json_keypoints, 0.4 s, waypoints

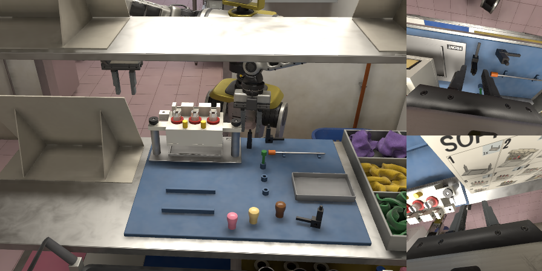R 493 -205 1111, 0 0 -100, 34 -94 0, 36. L 329 138 965, 13 3 -99, -26 97 0, 36. Base. Camera 1380 448 1637, -77 -35 -54, -40 91 -2
{"right": {"points": [493.3, -205.5, 1231.1, 483.8, -178.8, 1111.2, 502.9, -231.3, 1111.0]}, "left": {"points": [312.7, 133.6, 1083.7, 321.3, 164.6, 964.9, 335.7, 110.8, 964.9]}, "base": [0.0, 0.0, 0.000]}

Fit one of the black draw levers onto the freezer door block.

{"right": {"points": [493.4, -205.7, 1230.9, 483.8, -179.0, 1111.0, 502.9, -231.5, 1110.8]}, "left": {"points": [320.2, 135.0, 1054.9, 329.5, 165.9, 936.0, 342.8, 111.8, 936.0]}}
